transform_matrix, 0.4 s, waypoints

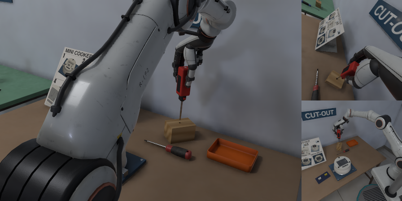R 743 382 252, 0 0 -100, 38 93 0, 36, tips 22 37 176, 33 94 178, 9 94 177, -14 60 80, -31 59 73. Base. Camera -40 -254 590, 64 66 -39, 73 -68 5
matrix: -0.926 0.378 -0.001 0.743 0.378 0.926 -0.004 0.382 -0.001 -0.004 -1.000 0.252; gripper: 0.036; thumb: 0.022 0.037 0.176; index: 0.033 0.094 0.178; middle: 0.009 0.094 0.177; ring: -0.014 0.060 0.080; little: -0.031 0.059 0.073
base: 0.000 0.000 0.000

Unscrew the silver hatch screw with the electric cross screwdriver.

matrix: -0.926 0.378 -0.004 0.668 0.378 0.926 -0.006 0.386 0.001 -0.007 -1.000 0.285; gripper: 0.021; thumb: 0.024 0.063 0.169; index: 0.032 0.081 0.174; middle: 0.009 0.082 0.173; ring: -0.014 0.061 0.079; little: -0.031 0.059 0.072
